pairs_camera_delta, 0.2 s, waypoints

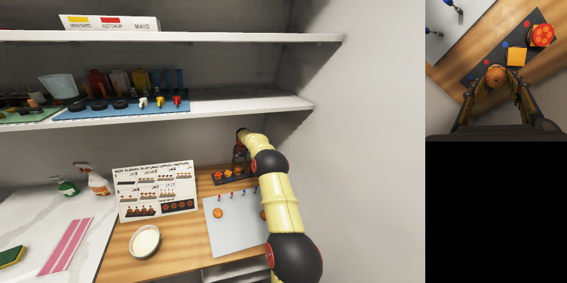R 184 184 1017, 0 82 57, -91 -23 33, 56. Base. Camera 807, 0 -82 -57

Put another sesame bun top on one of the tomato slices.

position x=+0 y=+6 z=+3 rotation rx=-0.1 ry=+0.0 rz=+0.0 grip=+15 | base forward=+0 left=+0 turn_left=+0.0
